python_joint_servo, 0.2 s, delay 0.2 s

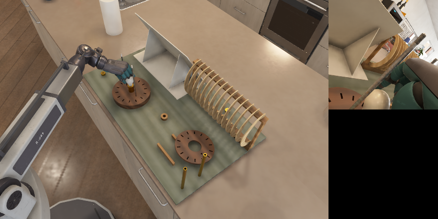R joints -39 91 144 -61 -83 85, 680 280 1053, 30 -28 -91, 68 -61 41, 11, tips -1 25 122, 30 66 123, 6 36 84, -9 31 76, -18 32 67. Torso joints 680. Base. Camera 335 -505 1918, 35 49 -80, 82 -58 0
arm.servo_j([-0.679, 1.587, 0.144, -1.062, -1.451, 1.476])
arm.gripper.move(0.011)
arm.move_thumb(-0.001, 0.025, 0.122)
arm.move_index(0.030, 0.066, 0.123)
arm.move_middle(0.006, 0.036, 0.084)
arm.move_ring(-0.009, 0.031, 0.076)
arm.move_little(-0.018, 0.032, 0.067)
torso.move(0.680)
base.move(0.000, 0.000, 0.000)

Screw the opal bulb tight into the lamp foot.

arm.servo_j([-0.680, 1.587, 0.145, -1.061, -1.452, 1.477])
arm.gripper.move(0.003)
arm.move_thumb(0.017, 0.028, 0.120)
arm.move_index(0.017, 0.060, 0.122)
arm.move_middle(0.006, 0.036, 0.083)
arm.move_little(-0.018, 0.032, 0.066)
